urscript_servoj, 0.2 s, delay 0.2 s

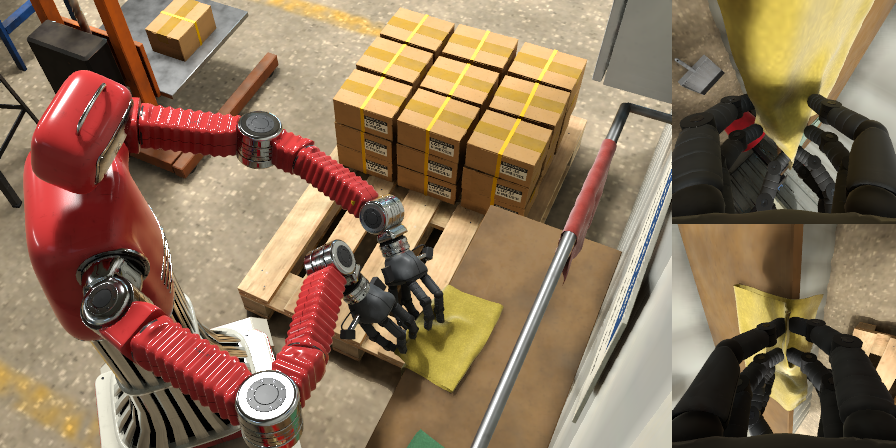R joints 110 57 -110 122 -127 93 110, 546 -357 38, 45 -46 -77, -56 53 -64, 0, tips 18 -2 147, 18 11 147, -18 8 148, -18 -7 148. L joints 85 -12 -86 46 -71 39 -17, 603 -315 10, 9 -81 -58, 47 -48 74, 44, tips 18 30 147, 18 -30 147, -18 -30 147, -18 30 147. Torso joints 333. Camera 327 -979 1352, 11 58 -81, 96 -28 -8
servoj([1.9148, 0.9900, -1.9177, 2.1225, -2.2126, 1.6211, 1.9277]) # right
rq_move(255) # right
set_thumb([0.018, -0.002, 0.147]) # right
set_index([0.018, 0.011, 0.147]) # right
set_middle([-0.018, 0.008, 0.148]) # right
set_ring([-0.018, -0.007, 0.148]) # right
servoj([1.4818, -0.2136, -1.5068, 0.8073, -1.2307, 0.6812, -0.2984]) # left
rq_move(166) # left
set_thumb([0.018, 0.030, 0.147]) # left
set_index([0.018, -0.030, 0.147]) # left
set_middle([-0.018, -0.030, 0.147]) # left
set_ring([-0.018, 0.030, 0.147]) # left
set_torso([0.333])

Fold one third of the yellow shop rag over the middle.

set_thumb([0.018, 0.028, 0.125]) # right
set_index([0.018, -0.032, 0.116]) # right
set_middle([-0.018, -0.036, 0.114]) # right
set_ring([-0.018, 0.038, 0.114]) # right
servoj([1.4942, -0.2270, -1.4894, 0.7697, -1.2178, 0.7047, -0.3204]) # left
set_ring([-0.018, 0.030, 0.146]) # left
